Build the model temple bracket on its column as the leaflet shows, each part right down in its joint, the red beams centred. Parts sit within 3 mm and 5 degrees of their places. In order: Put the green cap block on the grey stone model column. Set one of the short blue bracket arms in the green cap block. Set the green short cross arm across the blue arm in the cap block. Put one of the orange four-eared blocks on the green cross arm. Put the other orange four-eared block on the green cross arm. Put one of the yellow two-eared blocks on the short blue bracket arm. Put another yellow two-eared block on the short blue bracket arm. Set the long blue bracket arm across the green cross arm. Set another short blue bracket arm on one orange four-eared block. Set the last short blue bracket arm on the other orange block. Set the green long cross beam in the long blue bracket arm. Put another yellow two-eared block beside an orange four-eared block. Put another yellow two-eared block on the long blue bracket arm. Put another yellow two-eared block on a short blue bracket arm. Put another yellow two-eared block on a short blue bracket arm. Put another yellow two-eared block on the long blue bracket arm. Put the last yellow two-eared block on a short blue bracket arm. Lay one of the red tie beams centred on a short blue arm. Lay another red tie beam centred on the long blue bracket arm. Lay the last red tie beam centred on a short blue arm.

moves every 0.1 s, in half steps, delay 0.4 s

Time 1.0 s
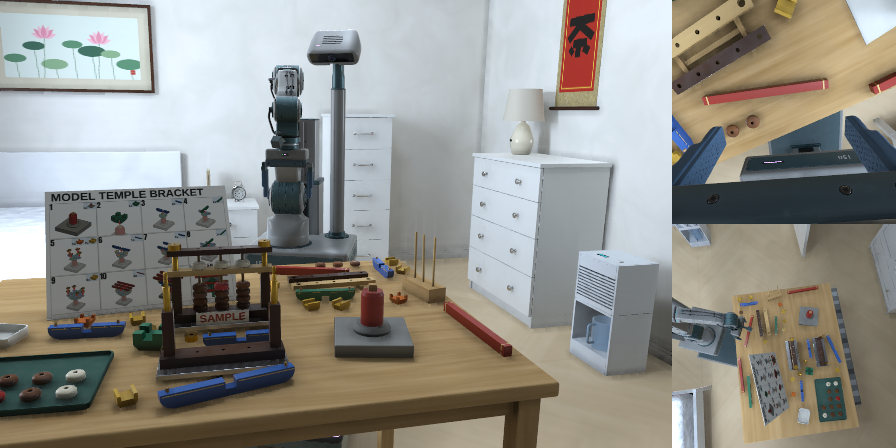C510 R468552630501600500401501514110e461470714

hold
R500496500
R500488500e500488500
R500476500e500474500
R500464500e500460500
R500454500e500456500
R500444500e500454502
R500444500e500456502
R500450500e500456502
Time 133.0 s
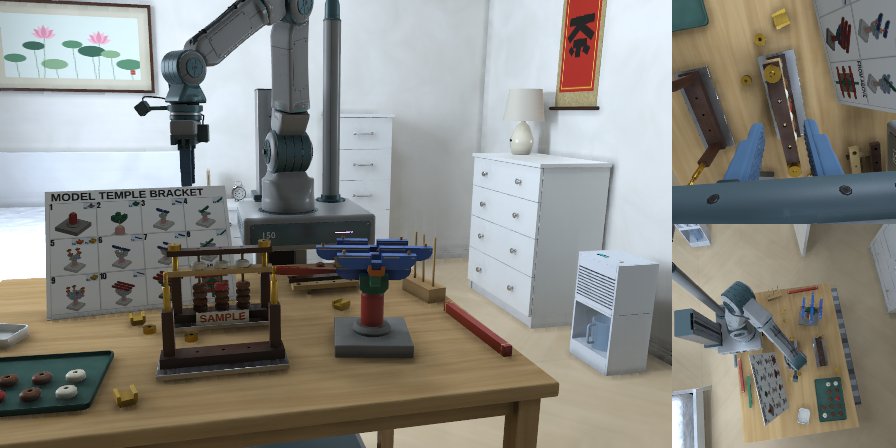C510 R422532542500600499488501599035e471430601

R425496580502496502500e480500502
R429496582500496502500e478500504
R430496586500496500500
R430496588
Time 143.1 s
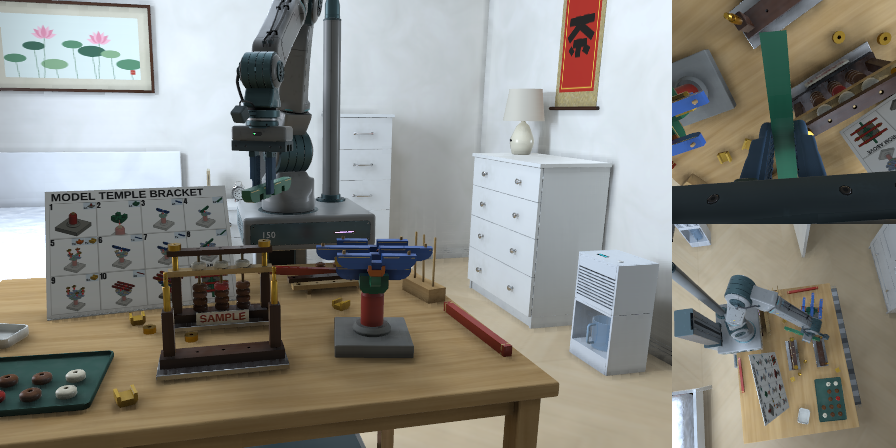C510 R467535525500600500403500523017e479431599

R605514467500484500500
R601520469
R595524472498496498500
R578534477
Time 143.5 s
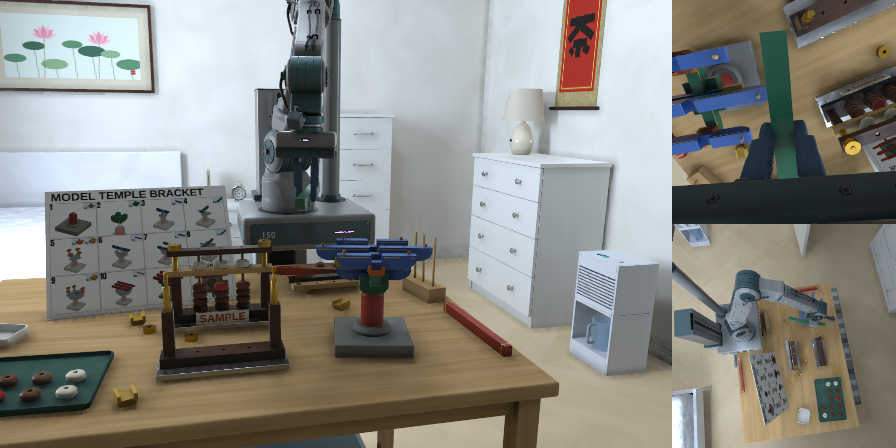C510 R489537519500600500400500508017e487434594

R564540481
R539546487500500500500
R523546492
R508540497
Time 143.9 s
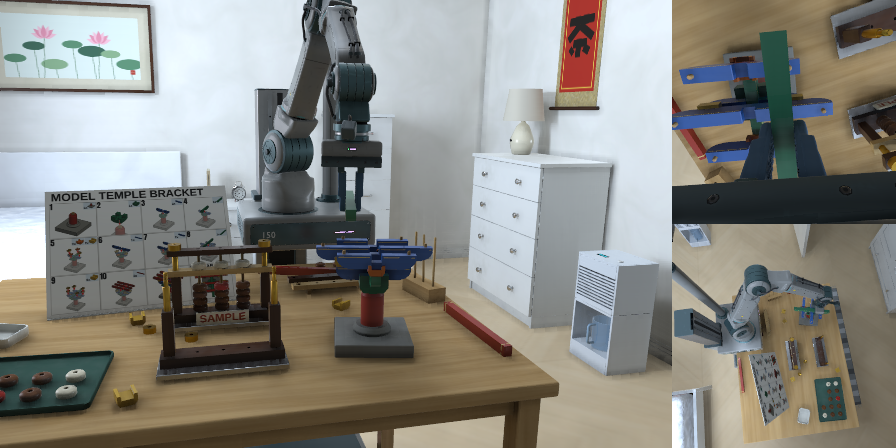C510 R510541512500600500400500500017e496440587

R502530498
R498516500
hold
hold
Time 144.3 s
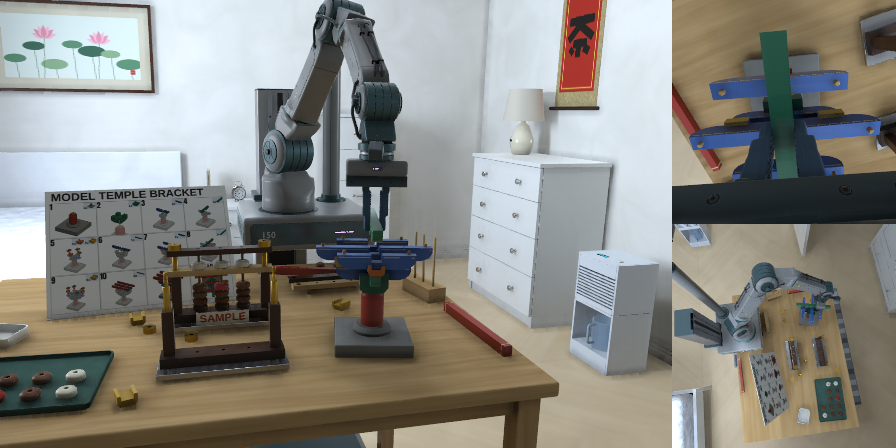C510 R519550509500600500400500500017e502445581

hold
R500502500
R500504500
R500506500
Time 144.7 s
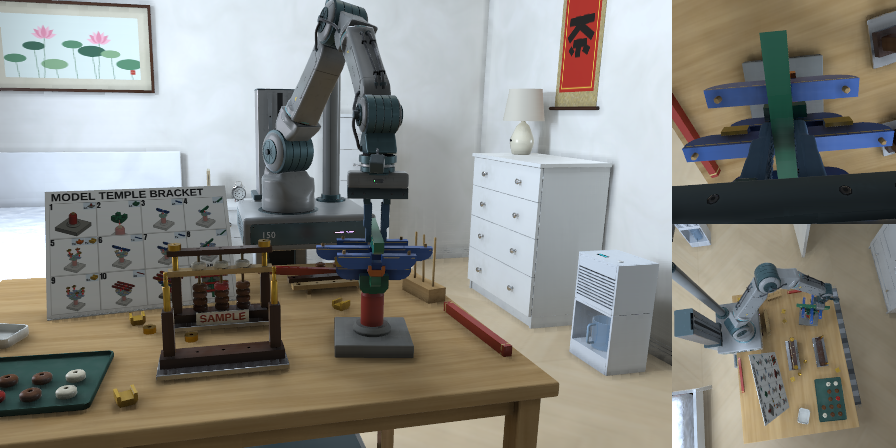C510 R520554509501600500400501500017e503447580

R500506500
R500506502
R500506502
R500508500
R500508500
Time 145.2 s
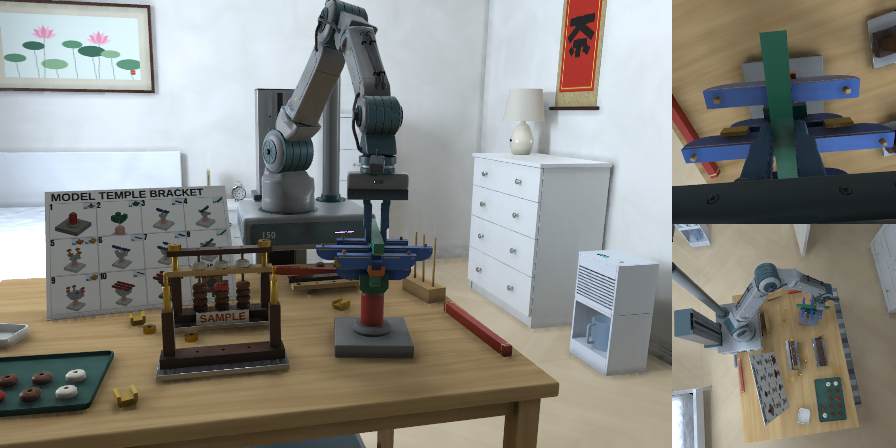C510 R520555509501600500400501500017e503447579

R500506500
R498506500
R498508500
R500508500
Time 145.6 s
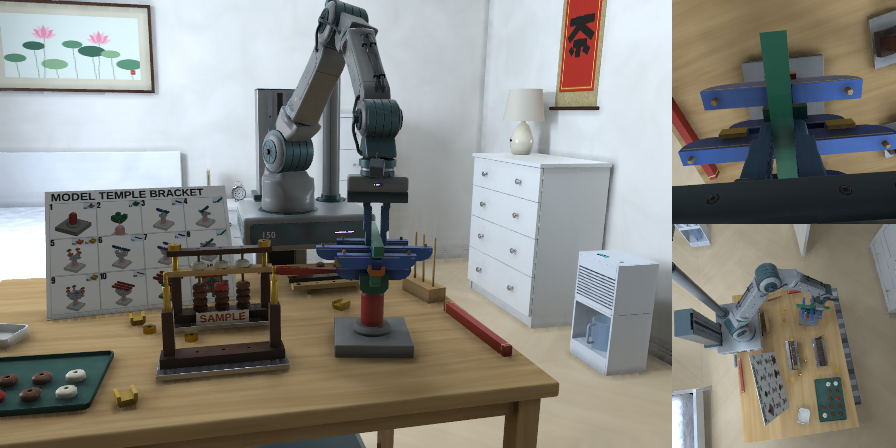C510 R520556509501600500400501500017e504448579

hold
hold
R500500500
hold
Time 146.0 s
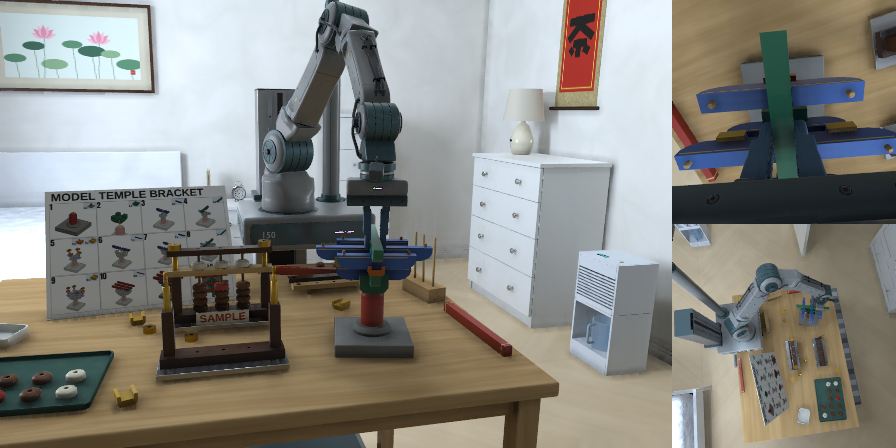C510 R519558509501600500400501500017e504448578

hold
R500502500
R500504500498498500500
R500506500
R500504500
R500506500
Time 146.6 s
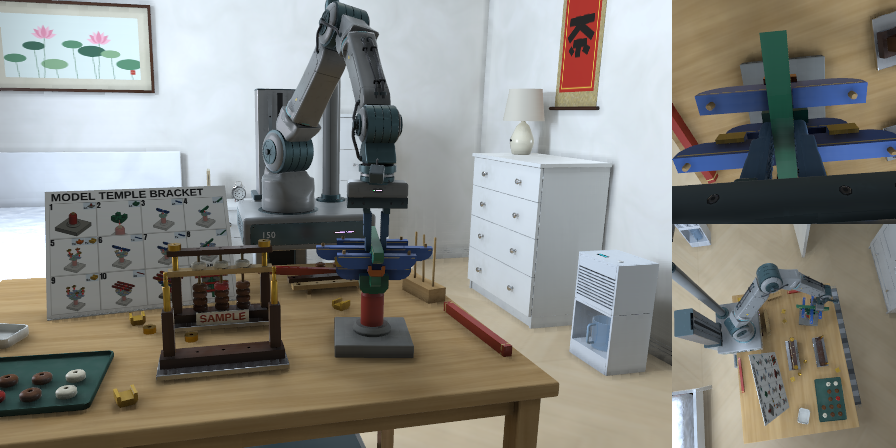C510 R520559509501600500400501500017e504448578

R498508500
R498508500
R500506500
R500506500
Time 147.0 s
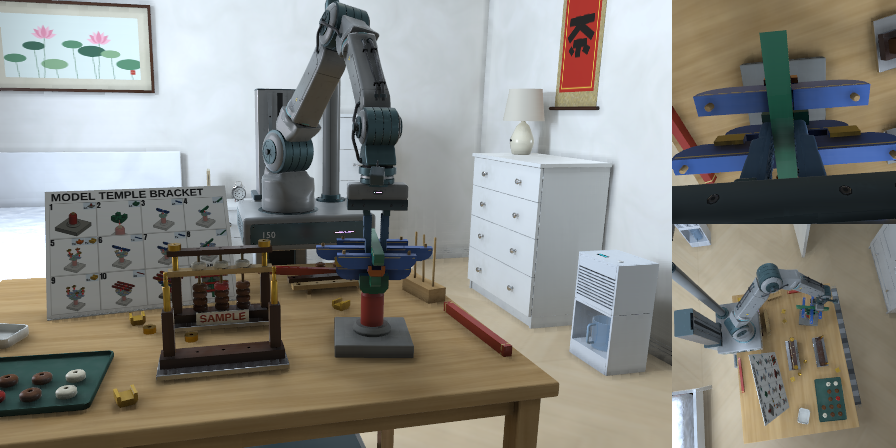C510 R520560509501600499400501499017e504449578

R500506500e508506499
R498508500
R500508500
hold
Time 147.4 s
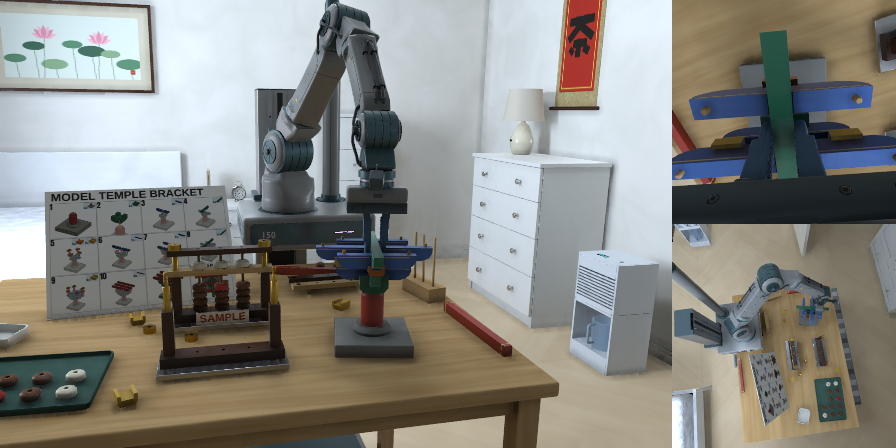C510 R520561509501600499400501499017e504449577

hold
hold
R500500500500500500514
hold
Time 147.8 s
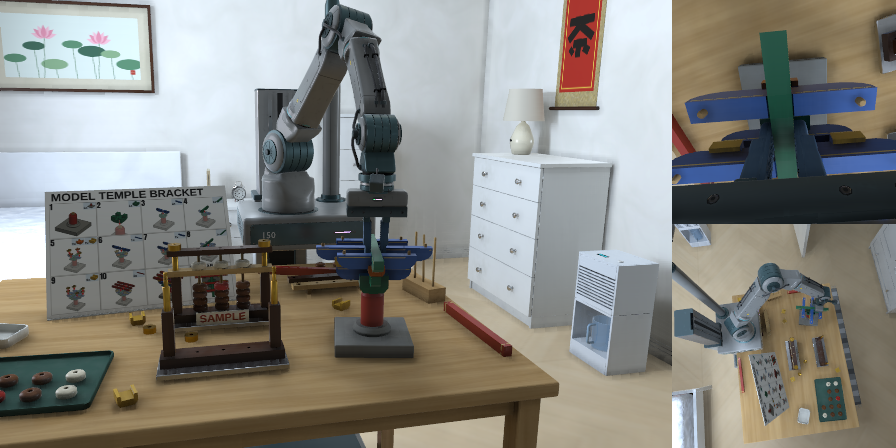C510 R520563509501600499400501499017e505450577

hold
hold
hold
hold
R500488500
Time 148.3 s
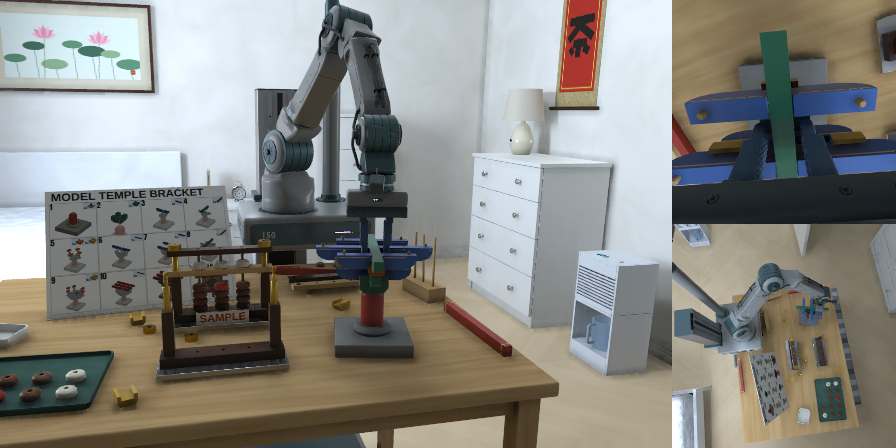C510 R520563509501600500400501499031e506450577

R500476500
R500460500
R496452500
R485444493
R469446483498496500504
R444456469496494500500
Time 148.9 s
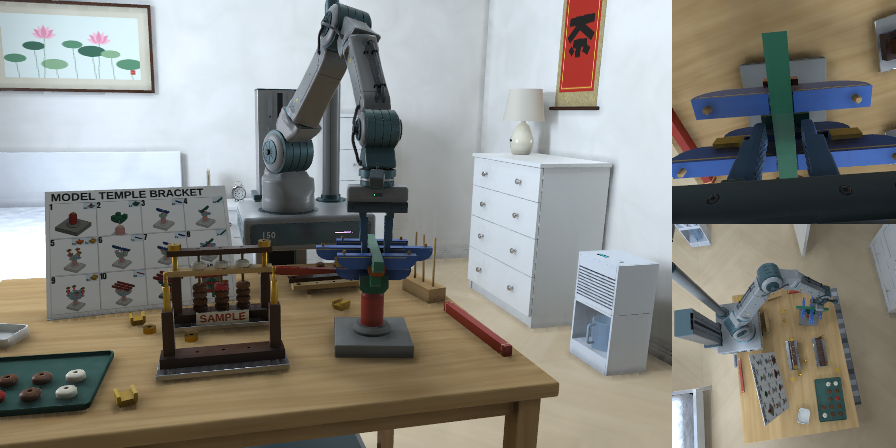C510 R520560509501600500400501499031e505449578

R425472461496492500500
R410488454496488500500
R404498450496486500500
R402504447494486499500
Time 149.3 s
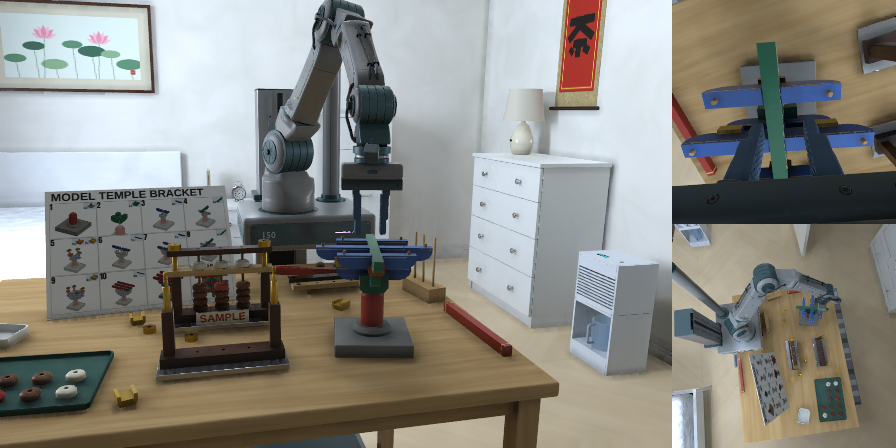C510 R516549507501600498400501497035e501445581

R402506445494486499505
R404506448492484499500
R404508448492482499500
R404504448492482497500
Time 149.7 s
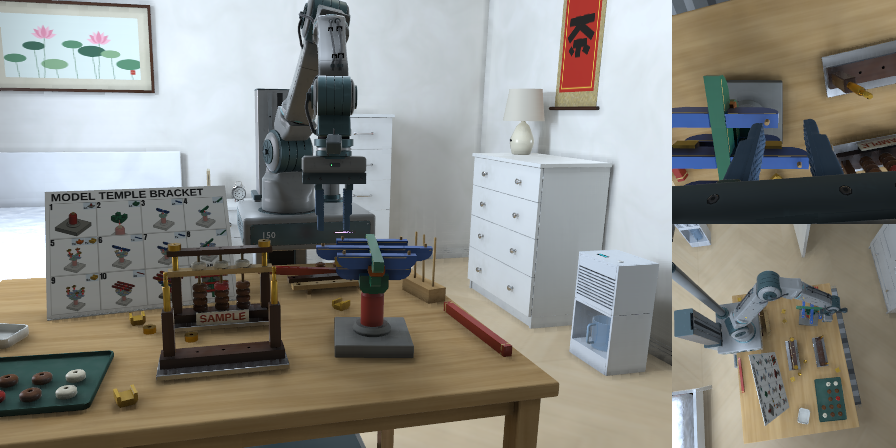C510 R497547497501600496401501489035e493445577

R404504450492482497500e453522464
R404504450492482497500
R404504450492482499500
R402504447492484497505
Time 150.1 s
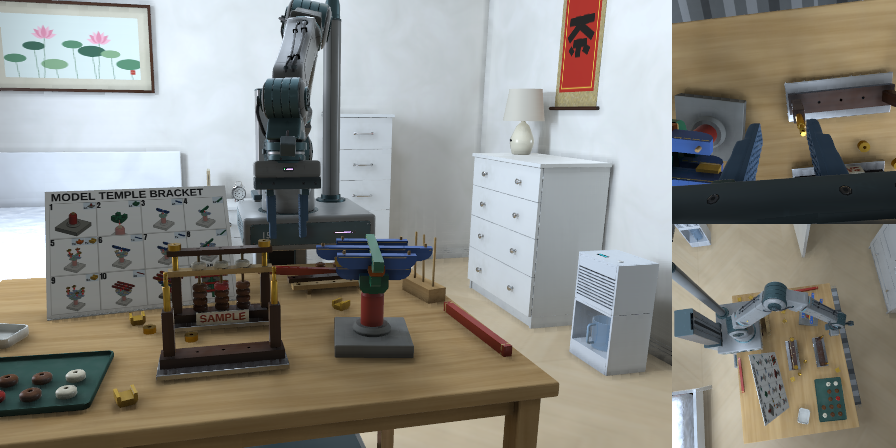C510 R477548487503600491403501478040e484448570

R402506447494484497504
R404508448494484497500
R408512448494484497500
R408522450494486497500
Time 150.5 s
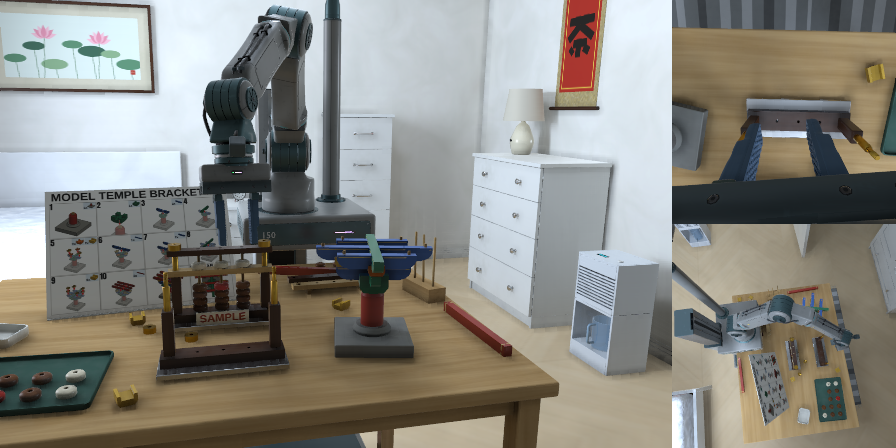C510 R457549476506599487406501465040e473453562

R412534452494488497500
R419552459494490497500
R431570464494490497505
R446586471
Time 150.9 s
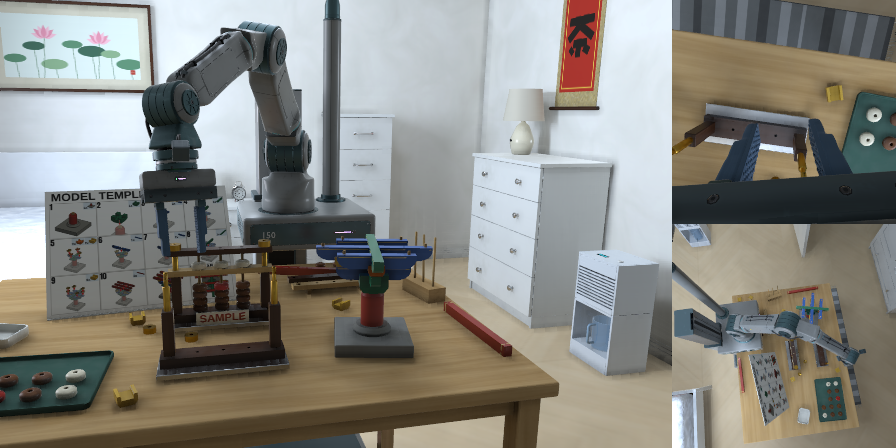C510 R438551466510598484411501455044e460462554

R464598479498498500496
R481600488
R490598495
R494588497
